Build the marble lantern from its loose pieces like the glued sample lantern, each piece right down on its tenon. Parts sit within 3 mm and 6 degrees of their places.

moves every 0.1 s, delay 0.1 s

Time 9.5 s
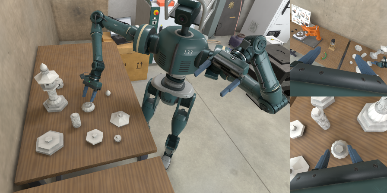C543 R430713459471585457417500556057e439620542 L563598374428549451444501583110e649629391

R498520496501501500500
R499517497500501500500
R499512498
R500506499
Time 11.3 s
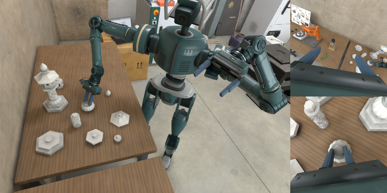C543 R428719457471586458418499557030e437626540 L563598374428549451444501583110e649629391

R489457477499501501500
R488458474499502501500
R488462471500502500500
R486466469500502500500
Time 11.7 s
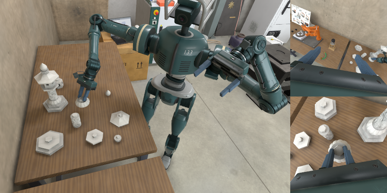C543 R423701448469586459419499559030e438624540 L563598374428549451444501583110e649629391

R484477464499503500500
R481487459499503501500
R480494456499503501500e493532460
R480497455
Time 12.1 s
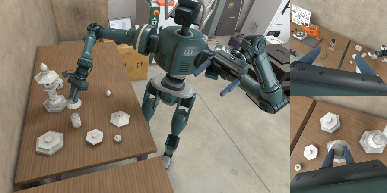C543 R416691432468586460421499562030e434636529 L563598374428549451444501583110e649629391

R480499454499502500500
R480501455500503500500
R480506456500503501500
R481513457499502501500
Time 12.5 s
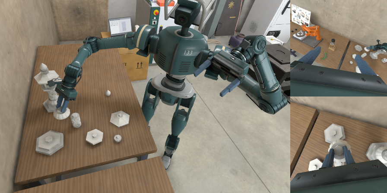C543 R406691412467586461423500564030e432648508 L563598374428549451444501583110e649629391

R482521461499502501500
R484526466
R487528472499501501500
R490525479
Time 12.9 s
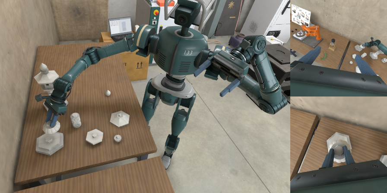C543 R397700395466586462425500566030e437654488 L563598374428549451444501583110e649629391

R494517488500501501500
R496510494
R498505498
R499503499
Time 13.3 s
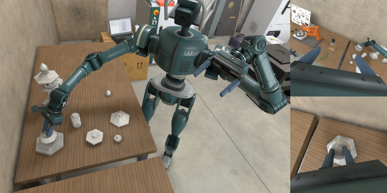C543 R394708389465586462426500567030e441656479 L563598374428549451444501583110e649629391

hold
R500500500
R500500500
hold
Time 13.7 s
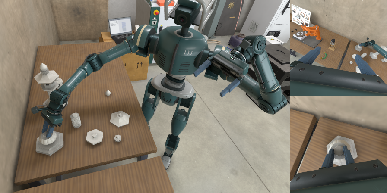C543 R394709388465586462426500567030e441657479 L563598374428549451444501583110e649629391

hold
hold
R500500501
R499501502499500501500
R498503502
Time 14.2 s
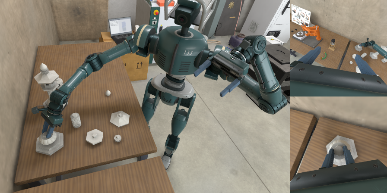C543 R394710389465586462426500567030e441657479 L563598374428549451444501583110e649629391

R499504502
R500505500
R501505500
R501505500
